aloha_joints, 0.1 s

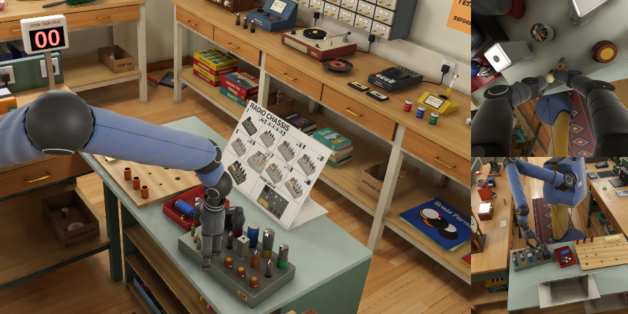R joints 44 139 -83 110 -42 32 -119, 148 -873 81, 21 10 -97, -94 -25 -23, 35, tips 0 -15 175, 15 14 176, -15 72 178. Torso joints 606. Base. Camera -1026 -981 1127, 85 3 -53, 8 -99 6
[0.765, 2.434, -1.442, 1.929, -0.737, 0.554, -2.076, 0.23, 0.000, -0.015, 0.175, 0.015, 0.014, 0.176, -0.015, 0.072, 0.178, 0.606, 0.000, 0.000, 0.000]

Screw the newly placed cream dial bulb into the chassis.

[0.765, 2.436, -1.443, 1.928, -0.737, 0.555, -2.077, 0.13, 0.000, -0.003, 0.169, 0.015, 0.006, 0.172, -0.015, 0.072, 0.178, 0.606, 0.000, 0.000, 0.000]
